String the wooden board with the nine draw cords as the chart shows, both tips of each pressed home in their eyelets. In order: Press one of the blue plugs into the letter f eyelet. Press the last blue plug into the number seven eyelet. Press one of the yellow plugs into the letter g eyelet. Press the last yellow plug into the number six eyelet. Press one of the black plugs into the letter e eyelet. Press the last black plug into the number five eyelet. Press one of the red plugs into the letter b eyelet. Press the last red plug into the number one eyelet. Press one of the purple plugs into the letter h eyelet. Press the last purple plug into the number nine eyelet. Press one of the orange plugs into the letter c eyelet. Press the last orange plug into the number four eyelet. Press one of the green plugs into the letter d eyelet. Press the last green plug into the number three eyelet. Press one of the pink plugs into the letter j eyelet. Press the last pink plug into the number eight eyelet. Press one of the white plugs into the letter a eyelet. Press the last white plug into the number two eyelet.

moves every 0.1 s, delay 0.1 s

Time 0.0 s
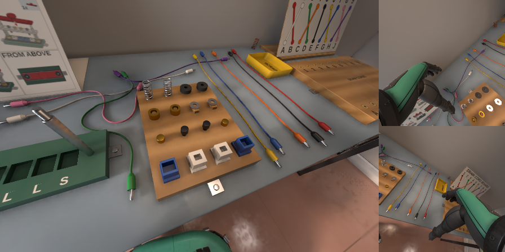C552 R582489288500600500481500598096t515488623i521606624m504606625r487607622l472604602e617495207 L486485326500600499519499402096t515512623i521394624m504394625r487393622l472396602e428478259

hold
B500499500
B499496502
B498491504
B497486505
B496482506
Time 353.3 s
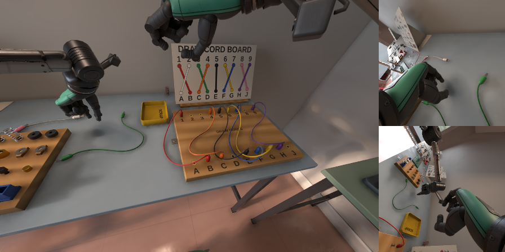C543 R489515323463580547407466484013t517527607i517567608m506544574r490540566l478539559e602519285 L417572334500600501595500468011t515472624i515434625m507456574r490459565l479461559e392509257

L479492454499522500500
L480494456499521500500e471516437
L482496459500520501500
L486501468500516501500
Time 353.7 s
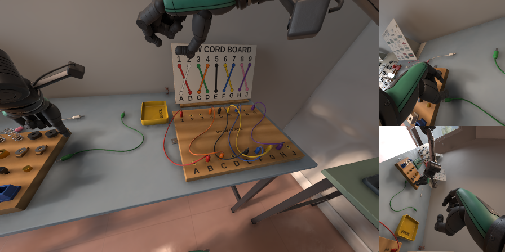C543 R487514322462579548408467480013t517527607i517567608m506544574r490540566l478539559e601519286 L408569314500600500579500439011t515472624i515434625m507457574r490460566l478461559e376515230

L490506477499511500500
L494508488499506500500
L497508495
hold
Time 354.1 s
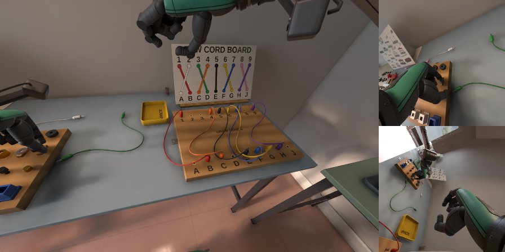C543 R487514322461579548408467480013t517527607i517567608m506544574r490540566l478539559e601519286 L403570304500600501566501425011t515472624i515434625m507457574r490460566l478461559e372524214

L500501500
hold
hold
L501504501i500501500
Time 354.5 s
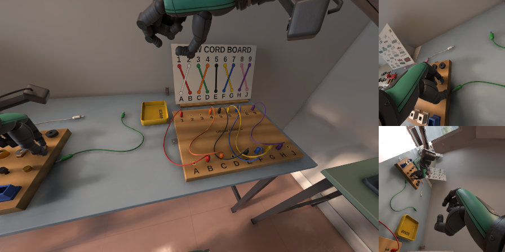C543 R487514322462579548408467480013t517527607i517567608m506544574r490540566l478539559e601519286 L403572304500600500566500425011t515472624i515434625m507457574r490460566l478461559e372525213

L503509501t500496499i501504499m500500499r500500499
L504515502t500499500i500502500m499500500r501500500
L505519503t500499500i500501500r500499500
L505520503t500496499i500505499m500500499r500500499l501500499
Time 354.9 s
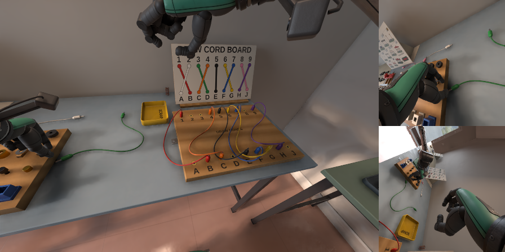C543 R487514322462579548408467480013t517527607i517567608m506544574r490540566l478539559e601519286 L404577304500600500567500425008t515470624i515436625m506457574r490460566l478461559e372525214

L505518502t500501500i499500500m500500501r499500500l501500500
L504512501t500497499i500503499m500500499
L502507501t500501501i500499501m500500501r500500501
L501507500t500499500i500501500
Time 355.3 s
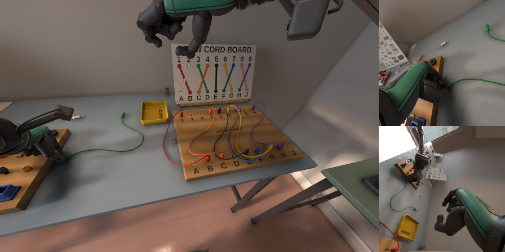C543 R487514322462579548408467481013t517527607i517567608m506544574r490540566l478539559e601519286 L406583305500600500567500425005t515468623i516439625m506457574r490460566l479461559e372525217

L500508500t501495499i501505499m500500498r500500498l500500499
L500507500t500500501i500499500m500499500r501500500l500501500
L500506500m500500501r500500501
Lt499503501r500500501l500500501
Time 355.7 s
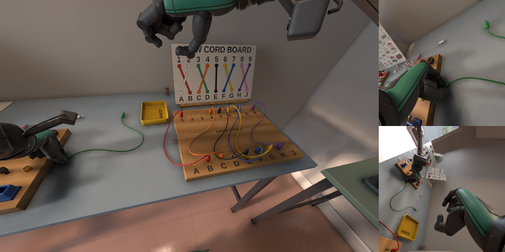C543 R487514322462579548408467480013t517527607i517567608m506544574r490540566l478539559e601519286 L406587305500600500567500425004t515467624i516440625m506456573r490460565l479461559e372525218

hold
Lt500498500i500501500
Lt500496500i500504500
hold
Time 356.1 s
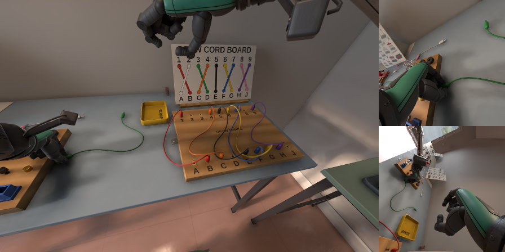C543 R487514322462579548408467480013t517527607i517567608m506544574r490540566l478539559e601519286 L406587305500600500567500425004t515467624i516438625m506457575r490460566l479461560e372525218

Lt500495500i500504500
Lt500499500i500501500
L499503500t501494498i501505498m500500499r500500499l500500499
Lt501490497i502509497m500500497r500500497l501500497
